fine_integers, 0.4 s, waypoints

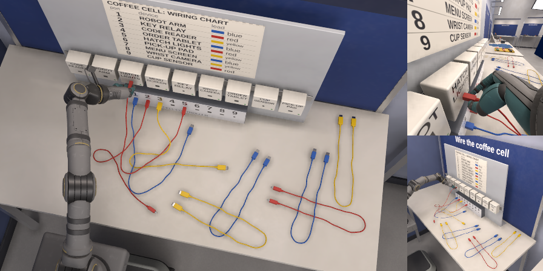R 694 15 189, 68 -7 -73, -10 -100 0, 5, tips 8 29 102, 13 53 106, 6 38 52. Base. Camera -34 -403 1755, 36 8 -93, 21 -98 0
69383,1457,18927,28869,-1419,11327,451,784,2851,10247,1283,5319,10613,555,3806,5241,0,0,0

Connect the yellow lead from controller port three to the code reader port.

67852,1263,19041,28872,-1437,11316,1633,1249,1968,10420,1283,6005,10516,555,3741,6095,-22,-29,-1
